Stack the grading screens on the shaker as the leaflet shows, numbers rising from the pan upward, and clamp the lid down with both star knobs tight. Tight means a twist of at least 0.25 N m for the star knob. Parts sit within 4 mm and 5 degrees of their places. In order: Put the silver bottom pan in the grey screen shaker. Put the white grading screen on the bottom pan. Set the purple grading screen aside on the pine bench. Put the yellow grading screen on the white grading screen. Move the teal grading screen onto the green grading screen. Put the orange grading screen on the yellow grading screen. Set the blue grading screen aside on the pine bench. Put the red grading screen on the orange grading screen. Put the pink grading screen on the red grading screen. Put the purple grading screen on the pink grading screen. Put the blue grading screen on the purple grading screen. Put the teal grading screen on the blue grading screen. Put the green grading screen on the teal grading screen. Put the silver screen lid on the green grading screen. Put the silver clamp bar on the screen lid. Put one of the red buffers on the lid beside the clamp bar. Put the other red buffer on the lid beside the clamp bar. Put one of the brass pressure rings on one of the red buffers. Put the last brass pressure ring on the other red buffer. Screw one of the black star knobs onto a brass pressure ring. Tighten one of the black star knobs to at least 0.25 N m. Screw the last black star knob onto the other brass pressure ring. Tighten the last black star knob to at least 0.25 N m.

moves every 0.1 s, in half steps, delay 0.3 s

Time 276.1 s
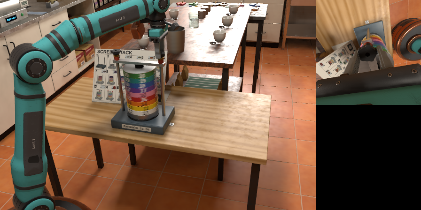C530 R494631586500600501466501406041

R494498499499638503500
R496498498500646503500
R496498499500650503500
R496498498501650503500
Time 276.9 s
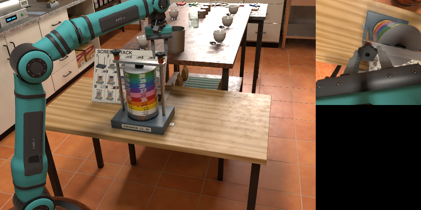C530 R494631586501600500400501507041

R496498498501650502500
R497498497501650501500
R495498497502652501500
R497498497502652501500
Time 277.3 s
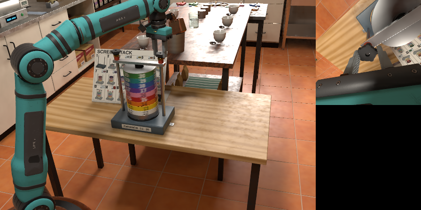C530 R494631587500600499438501579041

R496498497502652500500
R496498496502650500500
R495498497502650499500
R496498497502650499500
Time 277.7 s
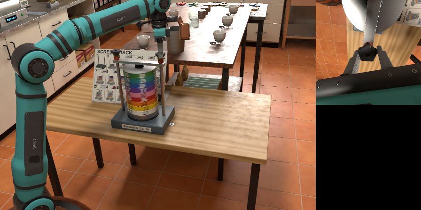C530 R494631586500600499516501599041

R495498497502652499500
R495498496501652498500
R495498497501652498500
R495498496500650500500
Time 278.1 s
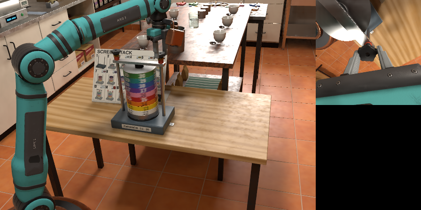C530 R495631586499600500584501555041

R494498498500632500500
R496498499500608500500
R495498498499572498500
R495498498499542498500
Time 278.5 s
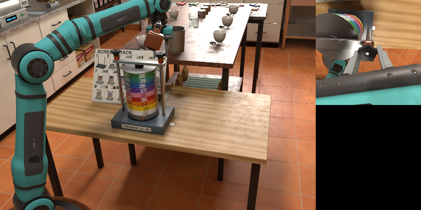C530 R494631586500600500597501476041

hold
hold
hold
hold
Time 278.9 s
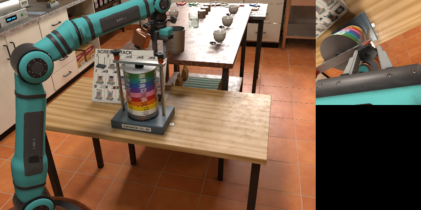C530 R494631586500600501582501442041

R496498498500506500517
hold
hold
hold
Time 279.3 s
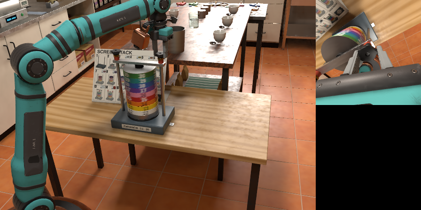C530 R494631586500600501581500441048

hold
hold
R497486500
R497474500
R498460497499496498500
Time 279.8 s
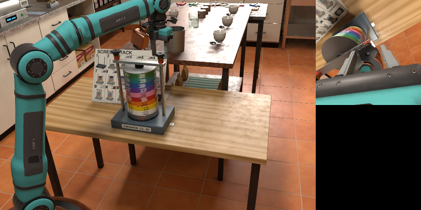C530 R494632586500600501579501439058

R498452494499490498500
R496458488500470500500
R493470478500452500500
R491488470500436500500
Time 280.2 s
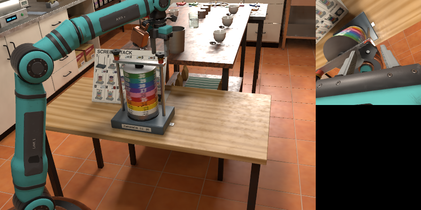C530 R494627585500600500580500441058

R488496463500430500522
R486494460500440500500
R485484457500454500500
R482474451
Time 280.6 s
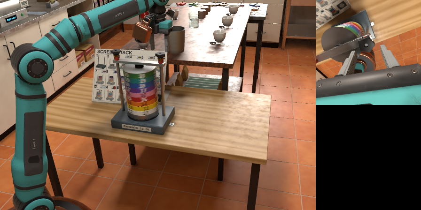C530 R493624582500600500593500463058

R477468441
R469468426500492500500
R464472412500492500500
R465476410500492498500
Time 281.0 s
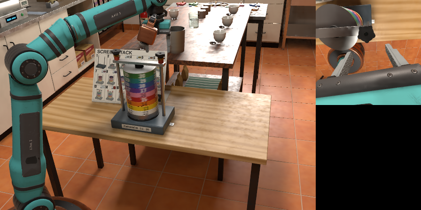C530 R491621574500600500599500487080

R469482419500492498500
R478488438
R484492457498496500500
R490496475
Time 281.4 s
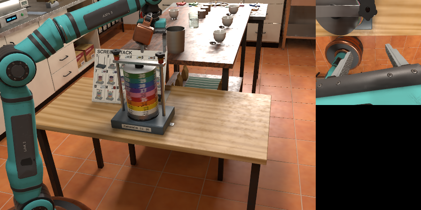C530 R486617562500600501600500491080

hold
hold
hold
hold
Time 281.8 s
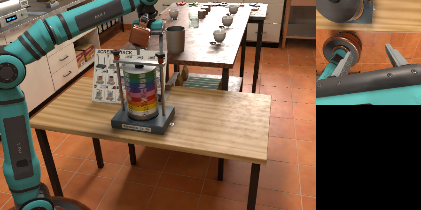C530 R484617555500600500600500493080

hold
hold
hold
hold
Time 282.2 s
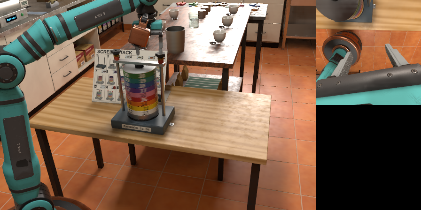C530 R484617555500600500600500493080

hold
hold
hold
hold
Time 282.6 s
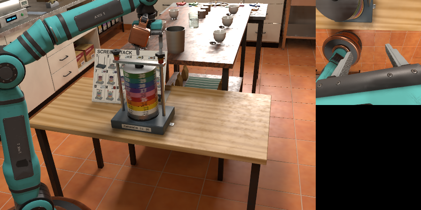C530 R484617555500600500600500493080

done
